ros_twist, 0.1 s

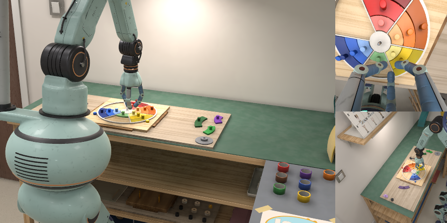R 378 -53 79, 1 0 -100, -34 -94 -1, 20, tips 0 -18 146, 16 9 146, -15 9 146. Base. Camera -1238 -747 734, 89 29 -36, 32 -95 2

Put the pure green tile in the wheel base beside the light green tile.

twist: {linear: {x: 0.006, y: -0.269, z: 0.002}, angular: {x: -0.02, y: 0.01, z: 0.98}}
gripper: {position: 0.021}
thumb: {thumb_x: 0.000, thumb_y: 0.000, thumb_z: 0.000}
index: {index_x: 0.000, index_y: 0.000, index_z: 0.000}
middle: {middle_x: 0.000, middle_y: 0.000, middle_z: 0.000}
cmd_vel: {linear: {x: 0.000, y: 0.000}, angular: {z: 0.00}}
